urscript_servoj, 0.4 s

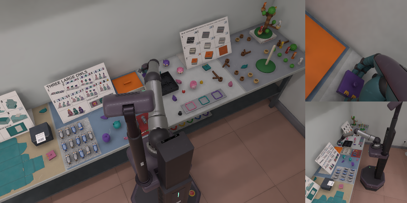R joints 21 81 -7 41 43 31 -55, 766 -233 14, 0 0 -100, 100 5 0, 49, tips 15 13 125, 24 77 125, 6 77 125, -10 40 66, -21 39 59. Torso joints 684. Base. Camera -499 254 1526, 54 -22 -81, -44 -90 -5
servoj([0.3652, 1.4101, -0.1176, 0.7073, 0.7543, 0.5338, -0.9672])
rq_move(124)
set_thumb([0.015, 0.013, 0.125])
set_index([0.024, 0.077, 0.125])
set_middle([0.006, 0.077, 0.125])
set_ring([-0.010, 0.040, 0.066])
set_little([-0.021, 0.039, 0.059])
set_torso([0.684])
set_base([0.000, 0.000, 0.0000])

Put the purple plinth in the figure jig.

servoj([0.3606, 1.3499, -0.1262, 0.7478, 0.7448, 0.5528, -0.9512])
rq_move(169)
set_thumb([0.017, 0.036, 0.120])
set_index([0.023, 0.067, 0.123])
set_middle([0.006, 0.068, 0.122])
set_ring([-0.010, 0.040, 0.063])
set_little([-0.021, 0.039, 0.056])
